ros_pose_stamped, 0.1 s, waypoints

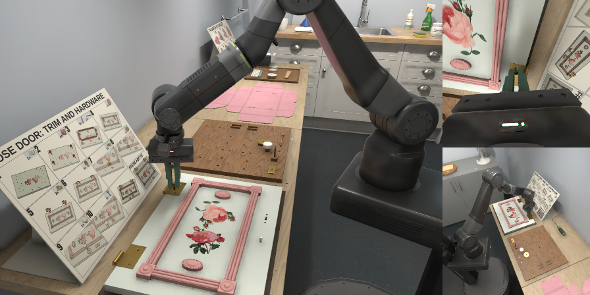R 518 361 40, 0 0 -100, 79 61 0, 8. Base. Camera -24 922 545, 51 -73 -46, -82 -57 0
pose: {position: {x: 0.5176, y: 0.3611, z: 0.0398}, orientation: {x: -0.441, y: -0.898, z: 0.001, w: 0.001}}
gripper: {position: 0.0077}
base: {forward: 0.0000, left: 0.0000, turn_left: 0.000}

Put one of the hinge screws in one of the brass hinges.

pose: {position: {x: 0.5176, y: 0.3611, z: 0.0338}, orientation: {x: -0.426, y: -0.905, z: -0.002, w: -0.001}}
gripper: {position: 0.0000}
base: {forward: 0.0002, left: -0.0001, turn_left: 0.000}
